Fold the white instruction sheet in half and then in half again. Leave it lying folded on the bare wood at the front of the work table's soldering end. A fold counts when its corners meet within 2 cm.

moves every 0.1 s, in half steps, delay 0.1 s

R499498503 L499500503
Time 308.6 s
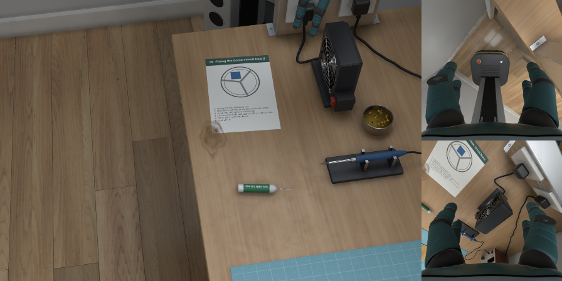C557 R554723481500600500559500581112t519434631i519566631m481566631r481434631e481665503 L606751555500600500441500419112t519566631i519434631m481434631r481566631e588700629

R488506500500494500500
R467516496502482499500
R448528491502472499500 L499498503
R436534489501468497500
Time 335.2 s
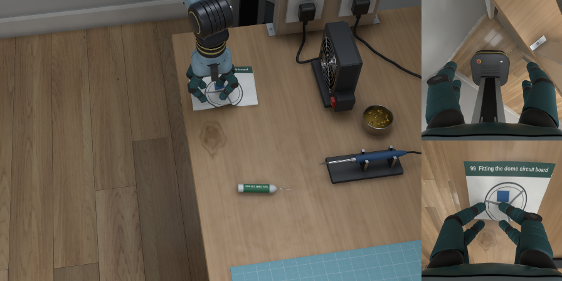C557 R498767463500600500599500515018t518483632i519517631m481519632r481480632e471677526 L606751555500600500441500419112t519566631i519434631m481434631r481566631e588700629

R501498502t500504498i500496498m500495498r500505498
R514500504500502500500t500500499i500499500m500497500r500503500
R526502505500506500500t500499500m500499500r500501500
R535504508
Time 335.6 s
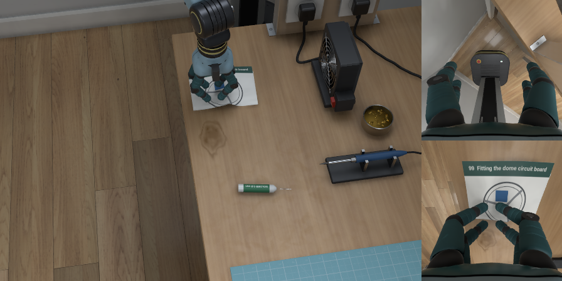C557 R499767463500600500599500514012t518486630i519514631m481515631r481485631e471677526 L606751555500600500441500419112t519566631i519434631m481434631r481566631e588700629

R535506508
R524504505
hold
hold
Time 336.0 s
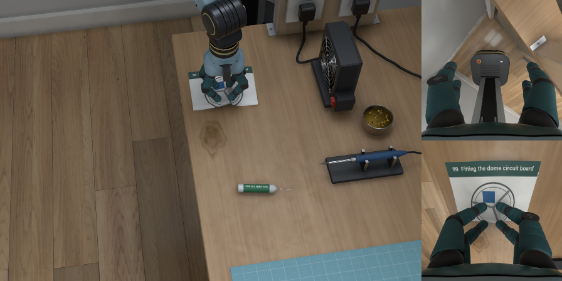C557 R505768463500600500599500512014t518485631i519515631m481515631r481485631e473679525 L606751555500600500441500419112t519566631i519434631m481434631r481566631e588700629

R499498503
hold
R500500504499500503500
R502506503499500510500
R504510502498500517500
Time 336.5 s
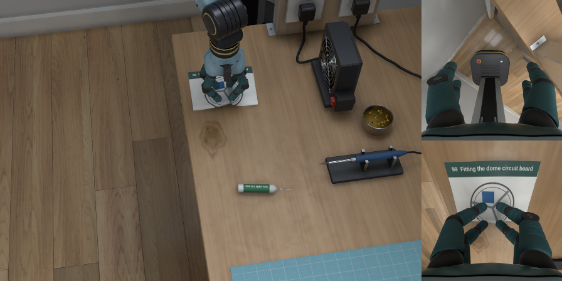C557 R505768464500600500599500512014t518485631i519515631m481515631r481485631e474679525 L606751555500600500441500419112t519566631i519434631m481434631r481566631e588700629

R503514501498500520500
R503514501498500520500
R501514502
R498510504
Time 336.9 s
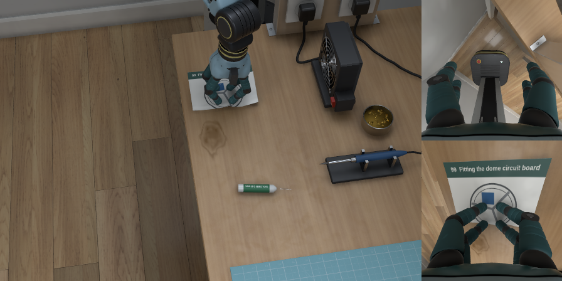C557 R505771463489599499599511512014t518485631i519515631m481515631r481485631e477680523 L606751555500600500441500419112t519566631i519434631m481434631r481566631e588700629

R489506509
R477504516498500501500m500501500
R464504521i500501500
R453504527
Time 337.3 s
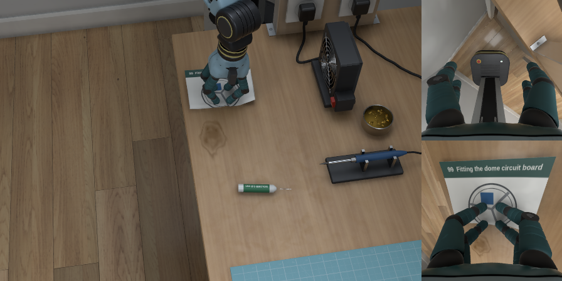C557 R503772465487599498598513512013t518485631i519514631m481514631r481485631e477680523 L606751555500600500441500419112t519566631i519434631m481434631r481566631e588700629

R445502530500498500500
R441502534i500502501m500502501
R439502534501498502500
R439502534501498502500i500503501
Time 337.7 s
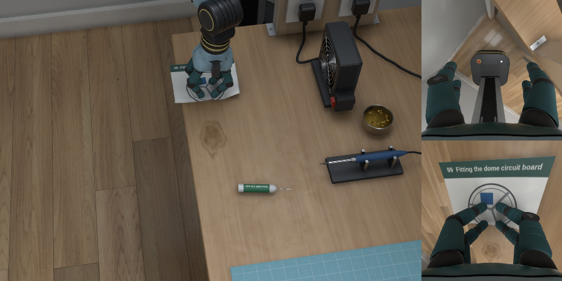C557 R494772469487599498598513513013t518485631i519514630m481514631r481485631e471677527 L606751555500600500441500419112t519566631i519434631m481434631r481566631e588700629

R441502534
R445504532
R452504528i500502501
R462504522
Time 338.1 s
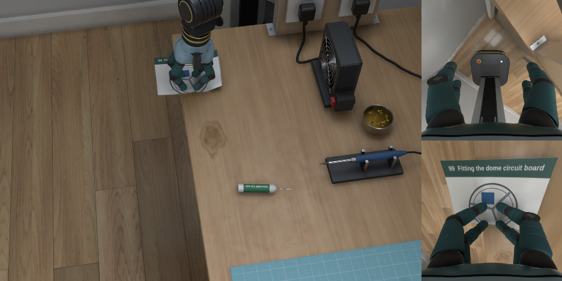C557 R484772474487599498598513514014t518485631i519515631m481515631r481485631e466674532 L606751555500600500441500419112t519566631i519434631m481434631r481566631e588700629

R474504515
hold
Rm500502501
hold
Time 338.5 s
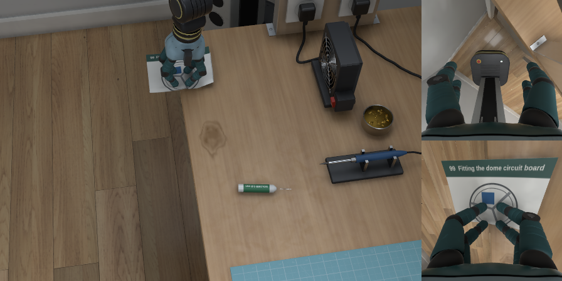C557 R481772476487599498598513514014t518485631i519515631m481515631r481485631e464672535 L606751555500600500441500419112t519566631i519434631m481434631r481566631e588700629

hold
R493504509504498491500
R490506515507496480500
R486508520508496470500
R487508521510496466500i500501501
